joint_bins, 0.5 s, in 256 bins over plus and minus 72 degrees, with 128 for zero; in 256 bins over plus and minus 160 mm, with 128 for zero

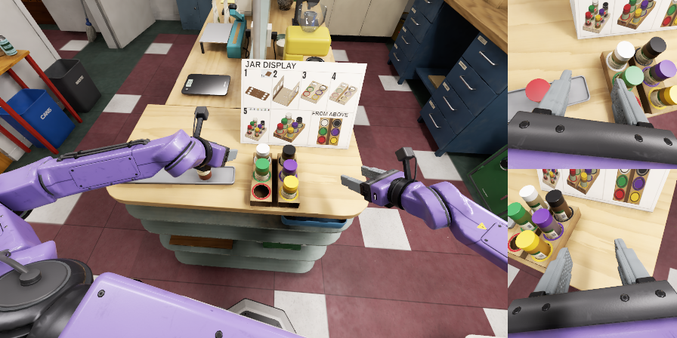R joints 65 72 100 124 48 36 14, 531 -156 153, 61 53 -59, 66 -76 0, 60. L joints 54 73 118 137 19 79 38, 498 215 181, 70 -11 -71, -15 -99 0, 57. Torso joints 834. Base. Camera 121 20 661, 57 16 -81, 27 -96 0

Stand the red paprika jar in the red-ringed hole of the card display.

128 128 128 128 128 128 128 164 122 147 121 123 132 101 140 154 128 128 128 128
